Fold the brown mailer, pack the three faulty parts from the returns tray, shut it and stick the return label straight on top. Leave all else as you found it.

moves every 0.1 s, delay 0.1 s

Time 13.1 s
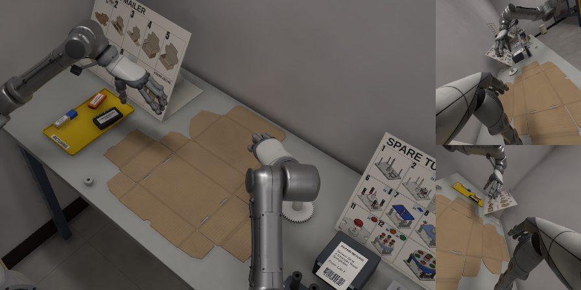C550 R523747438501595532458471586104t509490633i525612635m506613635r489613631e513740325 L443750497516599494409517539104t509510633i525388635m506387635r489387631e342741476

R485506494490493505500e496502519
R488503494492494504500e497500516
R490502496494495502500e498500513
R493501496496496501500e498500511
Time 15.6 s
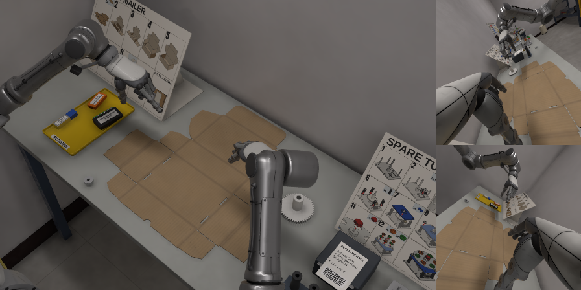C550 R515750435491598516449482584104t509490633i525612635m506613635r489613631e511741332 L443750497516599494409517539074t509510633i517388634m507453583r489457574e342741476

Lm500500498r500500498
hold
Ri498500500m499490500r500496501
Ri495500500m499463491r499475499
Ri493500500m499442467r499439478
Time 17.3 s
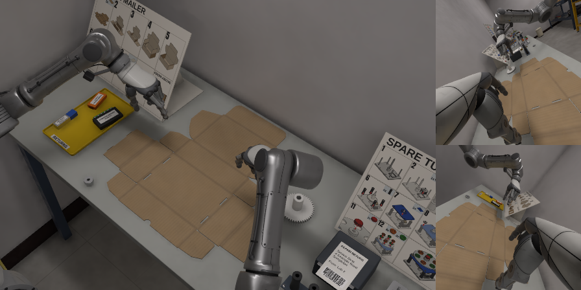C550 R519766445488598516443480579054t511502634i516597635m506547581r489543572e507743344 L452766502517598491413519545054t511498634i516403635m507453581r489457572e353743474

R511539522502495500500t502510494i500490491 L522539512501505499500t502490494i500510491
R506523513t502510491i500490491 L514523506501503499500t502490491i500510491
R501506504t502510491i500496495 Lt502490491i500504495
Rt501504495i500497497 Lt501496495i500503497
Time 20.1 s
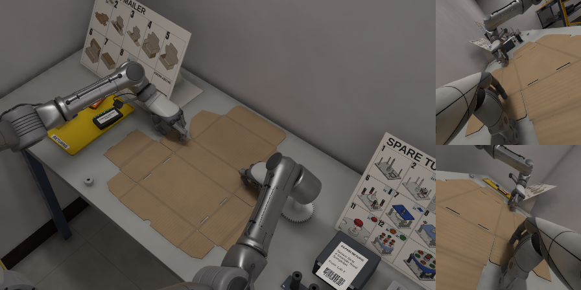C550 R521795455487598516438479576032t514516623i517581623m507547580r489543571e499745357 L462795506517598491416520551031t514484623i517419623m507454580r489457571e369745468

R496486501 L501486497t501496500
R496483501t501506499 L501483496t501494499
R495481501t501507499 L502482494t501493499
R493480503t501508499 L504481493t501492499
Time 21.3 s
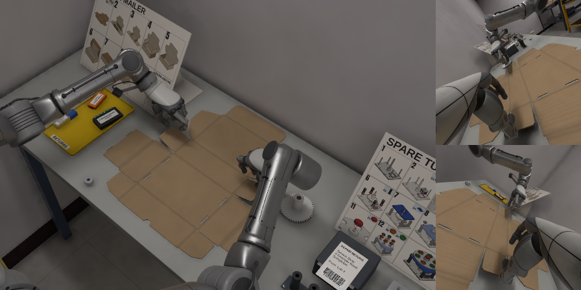C550 R520783456486598517438478576023t516525622i517581623m507547580r489543571e502743355 L463783506518598490416520550023t516475621i517419623m507454580r489457571e367742471

R499499498
Rt500498500
Lt500501500
Rt500499500
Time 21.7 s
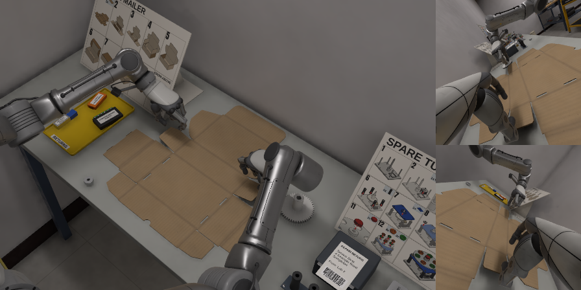C550 R520783456486598517438478576027t515521622i517581623m507547580r489543571e502743355 L463782506518598490416520550027t515479622i517419623m507454580r489457571e366742471

R498498499
hold
R499498498
L500499499
hold
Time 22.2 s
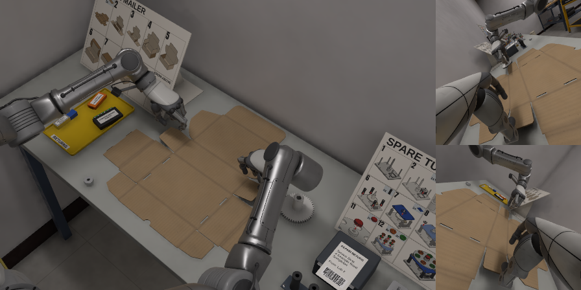C550 R520783456487598517438479576028t515520622i517581623m507547580r489543571e502743355 L463782506518598490416520550027t515479622i517419623m507454580r489457571e367742471

R500501498 L498501499
R504509494502500501500 L493509503499500498500
R508519491503500502500 L488517507498500497500
R508524492503500502500 L490522506498500497500
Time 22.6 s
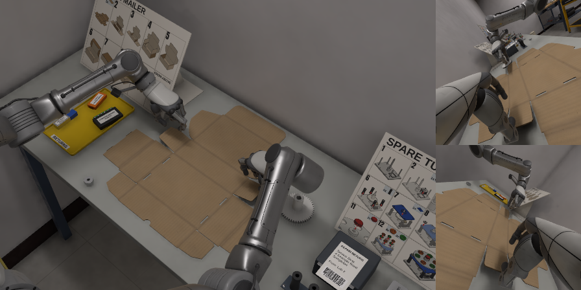C550 R522786454486597518438477575028t515520622i517581623m507547580r489543571e501744354 L461785507519597489416522550027t515479622i517419623m507454580r489457571e366743470

R502522497502500502500 L497522501499500497500
R489513507 L510514490
R478501516 L520503481
R479487516 L519489481
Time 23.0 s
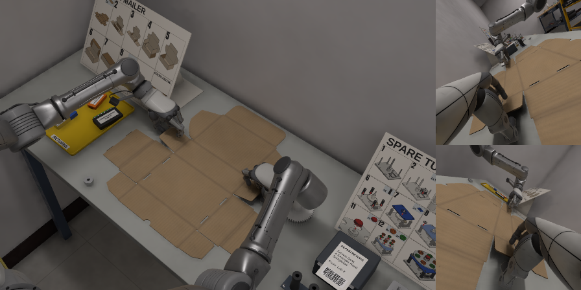C550 R520794456483596520439473575028t515520622i517581623m507547580r489543571e499746357 L463793505522597487417526550027t515480622i517419623m507454580r489457571e369746468

R483477512501500500500 L514478485500500499500
R482475513503500501500 L515476485499500498500
R478479516504500503500 L519479481498500496500
R475487519506500505500 L522487478496500493500
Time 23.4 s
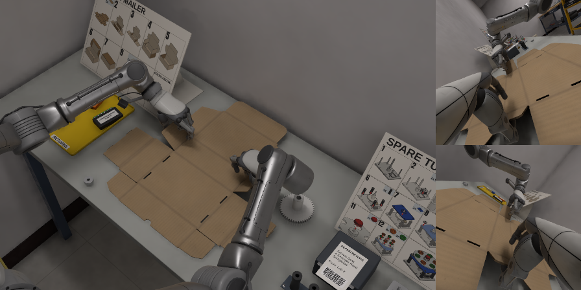C550 R512785462482596523439471574029t514519622i517581623m507547580r489543571e497746359 L471785499524596487418528550029t514481622i517419623m507454580r489457571e371746467

R474495520508500507500 L523496478494500491500
R476506518510500508500t501503499 L521506480493500489500
R480514515511500509500t501506499 L518513482493500487500t501495499
R486519509510500508500t501504499 L512518486494499489500t501496500
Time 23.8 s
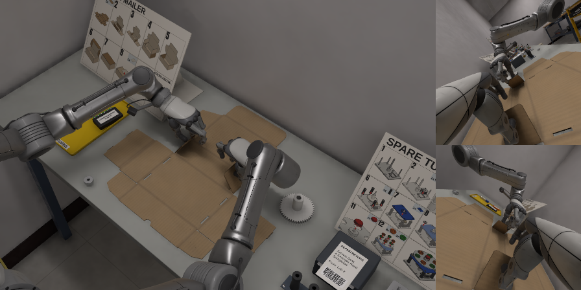C550 R502785471472590534443456569029t515519622i517581623m507547581r489543571e491751363 L482785490538590478423543547029t514481622i517419623m507453581r489457571e376750461

R490519506508500506500 L507519490495499491500
R493511502505500504500t500501500 L503512494497500495500
R498500499501500501500 L499501498499500499500
R505487494495500496500t500500501 L494488503503500505500t500501501
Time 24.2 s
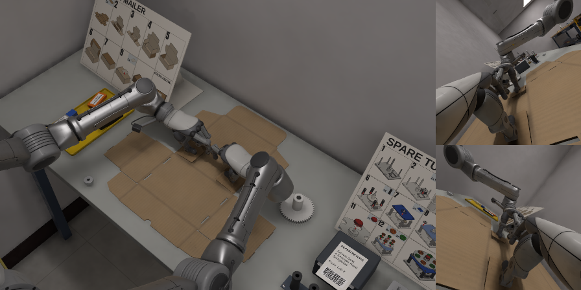C550 R498790474465583543447445564025t515522621i517580623m507547581r489543571e488752364 L485790487547584473428554543024t515477622i517420623m507453580r489457571e378752458

R513473489491500492500t500499501 L487474510506500511500t500502501e489487517
R518469482489500491500e522483490 L479468515508500513500t500502500
R520473477489500491500t500498500e523481490 L473472517508500512500t500502500
R521477471490500491500 L468477516506500511500
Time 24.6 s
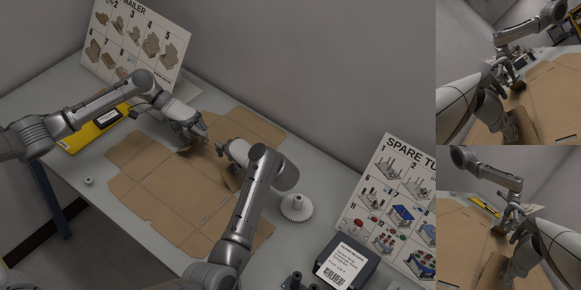C550 R505781468475592531442461571026t515522622i517581623m507547581r489543571e497747359 L478781492533593482421538548026t515479622i517419623m507453580r489457571e370747466

R519480466491500492500t500499500 L463480514505500510500
R516486461492500495500 L458486510505500508500
R515493458494500496500 L455493507504501506500
R513501456 L454501505501501504500
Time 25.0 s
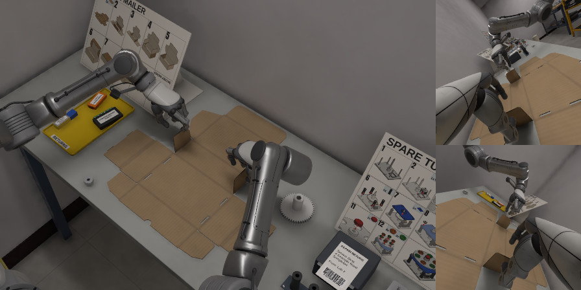C550 R514774453486597519439476575027t515520622i517581623m507547581r489543571e504746346 L461774498520597490416523550027t515480622i517419623m507453580r489457571e356746471

R512508454 L453508504
R511512454 L453512504
R511514455 L452513503
R511513455 L451513504
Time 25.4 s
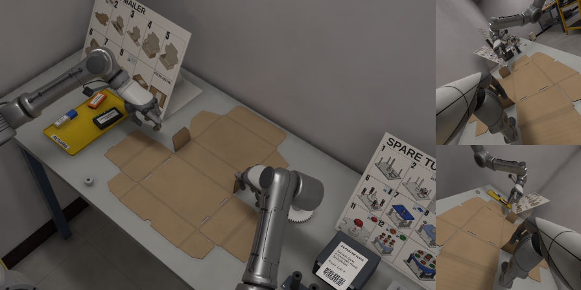C550 R519778433487598518438478576027t515520622i517581623m507547581r489543571e506751328 L440778500518598491416520550027t515480622i517419623m507453580r489457571e339751471

R510512457 L454513504
R506507472 L472508502
L491503501
hold
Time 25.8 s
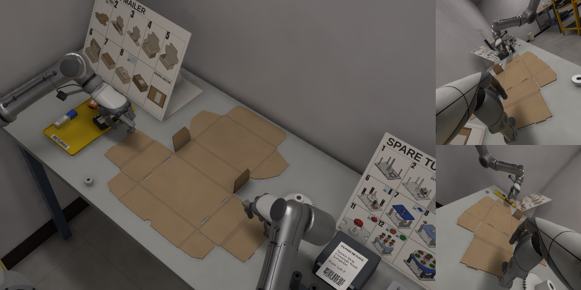C550 R523782418487598518438478575027t515520622i517581623m507547581r489543571e506752318 L425782501518598490416521550028t515480622i517419623m507453580r489457571e329752469

hold
R499499499499500500500
hold
L498498498
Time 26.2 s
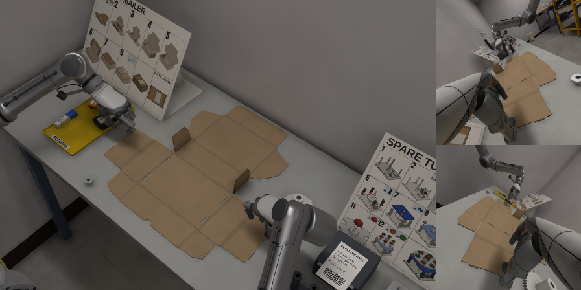C550 R523782419487598517438479576027t515520622i517581623m507547581r489543571e506752319 L425782502518598490416521550028t515480622i517419623m507453580r489457571e329752469

hold
hold
hold
R499517498 L501515498
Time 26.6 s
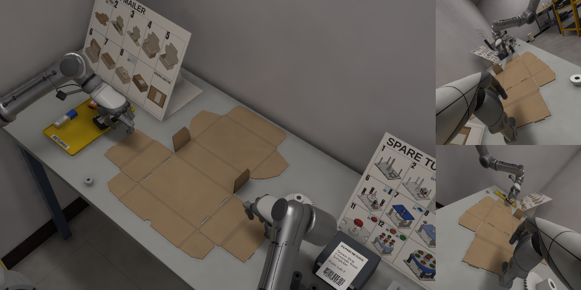C550 R523782419486598517438479576027t515520622i517581623m507547581r489543571e506752319 L425782502518598490416521550028t515480622i517419623m507453580r489457571e329752469

R498533497 L502531498
R498532498 L502531498
R499521498 L501521499501500500500
R498510498 L500511498
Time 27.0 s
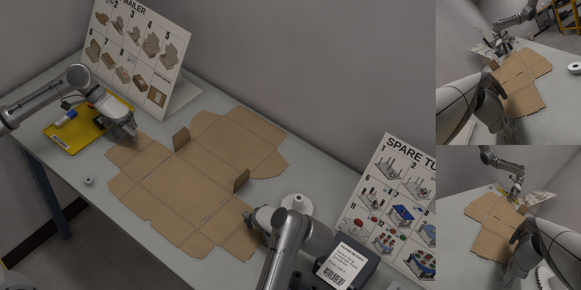C550 R523795418486598517438478576027t515520622i517581623m507547581r489543571e503756319 L426794501518598490416521551028t515480622i517419623m507453580r489457571e331756466

R497503499 L500503498
R496500501 L501500496
R494500503 L503500495
R494500504 L504500495
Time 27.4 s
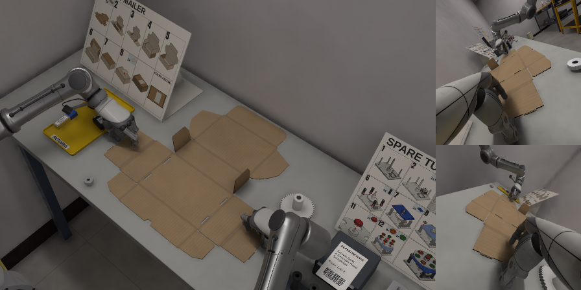C550 R521795419486598517438479576027t515521622i517581623m507547581r489543571e502757319 L427795500518598490416520551027t515480622i517419623m507453580r489457571e331757466

R495499503t500499501 L504500495
R496497502 L503498497
R498495501 L501496498
R499493500t501504500 L500493498t501496500
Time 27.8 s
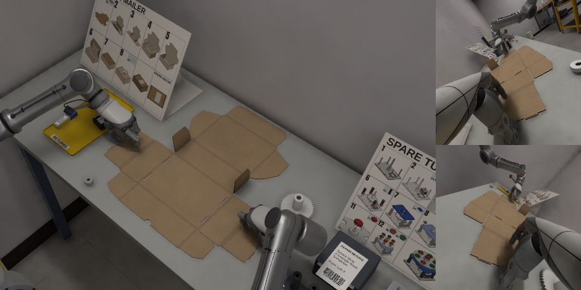C550 R520794420487598516438479576031t514516623i517581623m507547581r489543571e502757319 L428794499518598490416520551031t514483623i517419623m507453580r489457571e331757466

R499491499 L500491498t501495500
R498489500t501506499 L500489498t501494499
R497487501t501506499 L501486497t501494499
R495485503t501507499 L504484496t501493499
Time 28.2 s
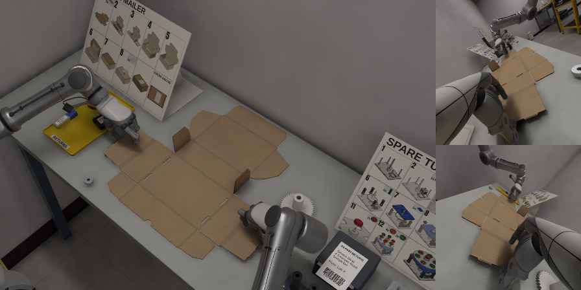C550 R520790420487598516438479576031t514516623i517581623m507547581r489543571e503756319 L428790499518598490416520551031t514483623i517419623m507453580r489457571e331756467

R493484504t501508499 L506482494t501492499
R491482506 L508480492
R489481509t502511498 L510481490t502490499
R487482511 L512483488t502489498
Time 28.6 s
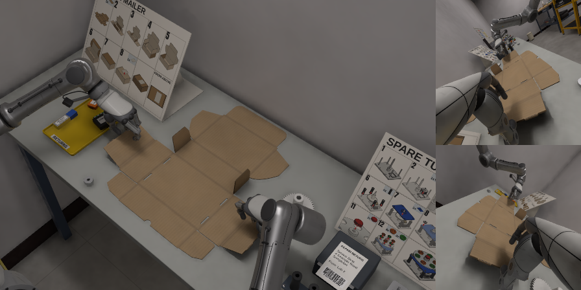C550 R516782423487598516438479576025t515523622i517581623m507547581r489543571e505754320 L432782496517598490416520551025t515477622i517419623m507453580r489457571e332754468

R488483510t501505499 L513484488t501494499
R490482507t499497501 L509482491t500503500
R494482503t499495501 L503482494t499505501
R503486491 L491487503t499505501
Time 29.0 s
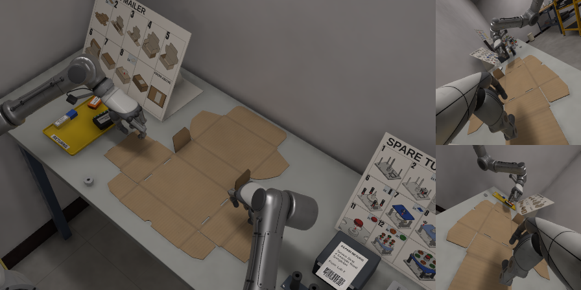C550 R513776426487598517438479576026t515522622i517581623m507547581r489543571e505753323 L435776493518598490416520551025t515477622i517419623m507453580r489457571e334753469

R508492481 L481493507
R490498478 L480499488
R468502480 L484503465
R457507482 L488507454
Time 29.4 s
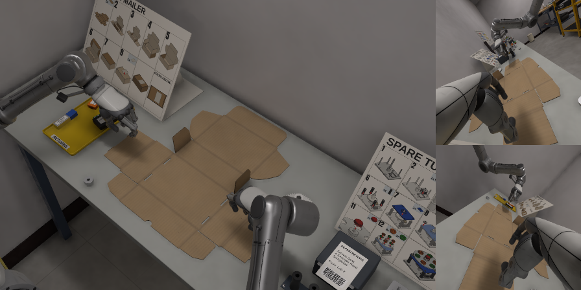C550 R508775418487598517438479576027t515521622i517581623m507547581r489543571e504755313 L428775487518598490416520551028t515480622i517419623m507453580r489457571e325755467

R455511485 L491511453
R456516488 L494516455
R461519491 L496518460
R476512495 L498511476
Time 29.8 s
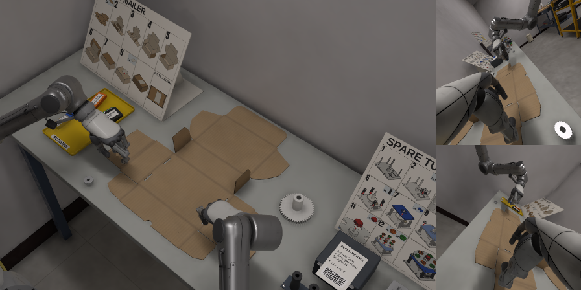C550 R490782412487598517438479576027t515521622i517581623m507547581r489543571e497762305 L425782468518598491416520550028t515480622i517419623m507453580r489457571e318762459

R491503498
hold
L499499500
R500502499 L499502499
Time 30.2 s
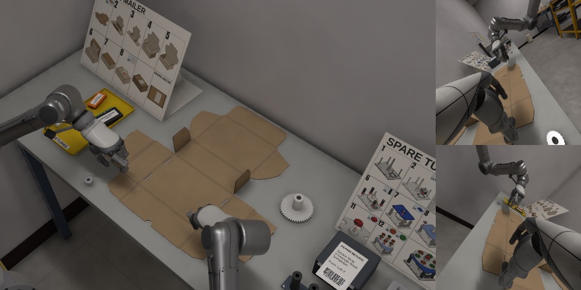C550 R488783412487598517438479576027t515521622i517581623m507547581r489543571e496763305 L425783466518598490416520551028t515480622i517419623m507453580r489457571e317763458

R500516498 L500516498
R500530497 L501529497e503512487
R501530497 L500529497
R501521498 L500522497
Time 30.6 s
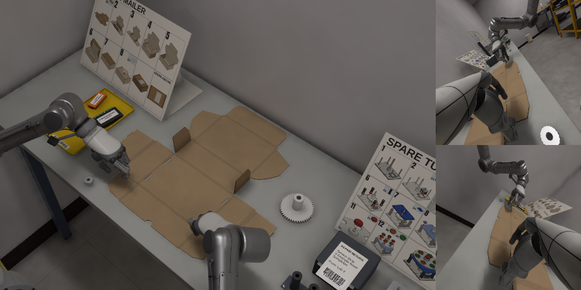C550 R488794411486598517438478576027t515521622i517581623m507547581r489543571e493766303 L425794465518598490416520551028t515480622i517419623m507453580r489457571e318767453

R500511499 L500511498
R499503500e497504504 L500503499
R497500502 L502501497
R495500504t500499501 L504501495
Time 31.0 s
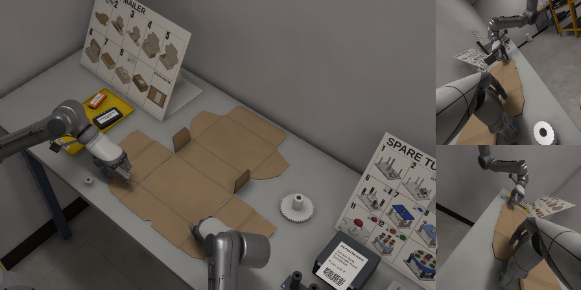C550 R488795412487598517438479576027t515521621i517581623m507547581r489543571e492768304 L426795464518598490416520551027t515480622i517419623m507453580r489457571e318768452

R494500505 L505501494
R494500504 L505500494
R495501503
Lt501496501
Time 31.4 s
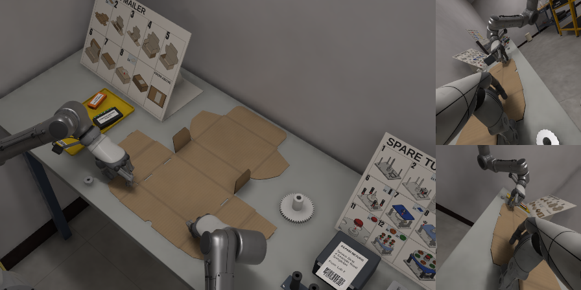C550 R486795413487598516438479576032t514516622i517581623m507547581r489543571e492768305 L427795463517598491416520551032t514484622i517419623m507453580r489457571e319768452

Rt501505501 L501502498t501494501
Rt501506501 Lt501493501
R498501501t501507501 L501501498t501492500
R498497501t501508501 L501497498t501491500
R498493501501499501500t501508501 L501493498t502490500
R497488501t502509500 L502488497
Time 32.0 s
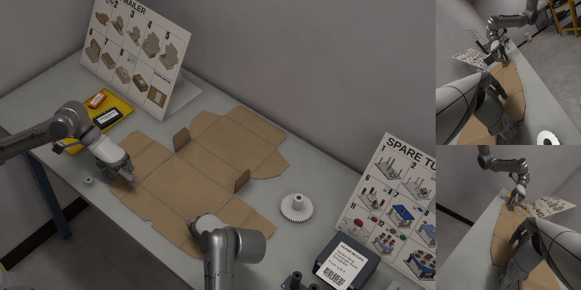C550 R486794413487598516438479575032t514516624i517581623m507547581r489543571e492768305 L428794463517598490416520551032t514484623i517419623m507453580r489457571e319768453

R496485501t502510499 L502485496t502489499
R494483502t502512498 L504483495
R492482504 L505482495t502488498
R491482506t502514497 L507482493t502487498
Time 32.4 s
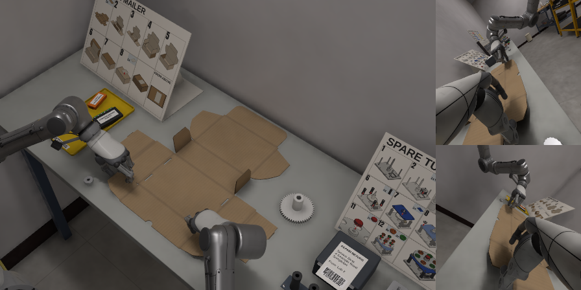C550 R485787414487598517438479575032t514516624i517581623m507547581r489543571e494766306 L429787463517598491416520551031t514483623i517419623m507453580r489457571e321766455

R490483507 L508483491t502487498
R490486507t503514497 L507486491t502487498
R492491504t502513498 L505491493
R501498497 L496498501
